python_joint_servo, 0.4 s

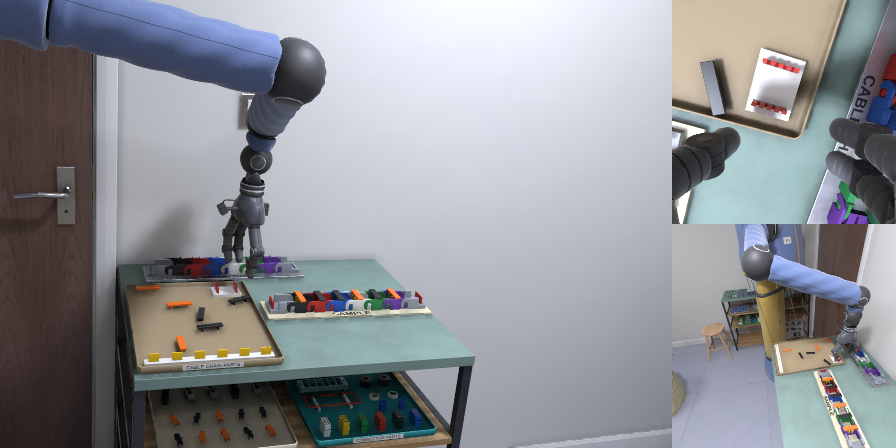R joints 78 46 -102 91 -68 -5 71, 760 -319 79, -3 6 -100, 46 89 4, 73, tips 0 -48 176, 15 47 178, -15 47 178. Torso joints 904. Base. Camera -619 -1371 717, 83 48 -29, 52 -85 10
arm.servo_j([1.361, 0.796, -1.784, 1.584, -1.188, -0.090, 1.246])
arm.gripper.move(0.073)
arm.move_thumb(0.000, -0.048, 0.176)
arm.move_index(0.015, 0.047, 0.178)
arm.move_middle(-0.015, 0.047, 0.178)
torso.move(0.904)
base.move(0.000, 0.000, 0.000)

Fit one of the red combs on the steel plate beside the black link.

arm.servo_j([1.343, 0.822, -1.781, 1.626, -1.190, -0.079, 1.221])
arm.move_thumb(0.000, -0.049, 0.176)
base.move(0.000, 0.000, -0.001)
